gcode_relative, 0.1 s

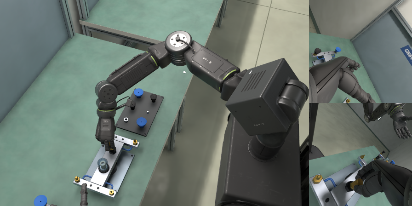R 502 -109 934, 0 0 -100, -20 98 0, 12, tips 11 27 104, 20 50 105, 5 52 105, -9 36 47, -18 35 42. L 501 179 1135, 63 -77 -6, -69 -60 41, 81, tips 13 10 103, 18 -89 104, 3 -89 105, -11 -90 102, -24 -88 86. Base. Camera 219 430 1942, 14 -59 -79, -97 -24 1

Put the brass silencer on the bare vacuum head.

T1 G91 G1 X-0.1 Y-0.3 Z-1.7 A0.0 B0.0 C0.0 S0.0
